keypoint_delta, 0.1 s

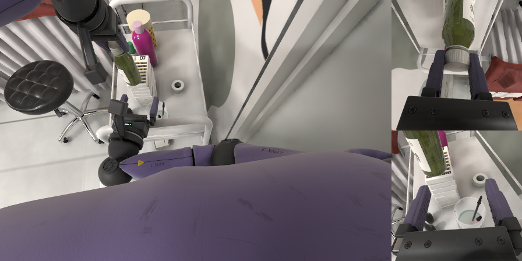R -138 369 220, 8 17 98, 100 0 -8, 68. L -172 279 302, 0 94 34, -100 0 -2, 28. Camera 1264, 0 93 36, 100 0 0

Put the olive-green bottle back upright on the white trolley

R500500500 L466495532527500503471500502
